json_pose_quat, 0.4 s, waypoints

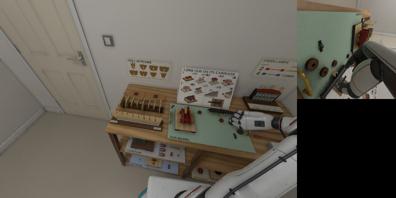R 584 -360 885, 81 1 -59, -14 97 -18, 30, tips 21 31 176, 22 102 178, 9 62 106, -14 57 94, -30 55 84. Base. Camera 23 165 1538, 71 9 -69, 13 -99 0
{"arm": {"position": [0.584, -0.360, 0.885], "rotation": [0.449, -0.106, 0.886, -0.048], "gripper": 0.030, "thumb": [0.021, 0.031, 0.176], "index": [0.022, 0.102, 0.178], "middle": [0.009, 0.062, 0.106], "ring": [-0.014, 0.057, 0.094], "little": [-0.030, 0.055, 0.084]}, "base": [0.000, 0.000, 0.000]}

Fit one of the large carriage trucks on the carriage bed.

{"arm": {"position": [0.593, -0.373, 0.832], "rotation": [0.459, 0.000, 0.888, -0.008], "gripper": 0.029, "index": [0.021, 0.102, 0.178], "middle": [0.009, 0.062, 0.105], "little": [-0.030, 0.056, 0.084]}}
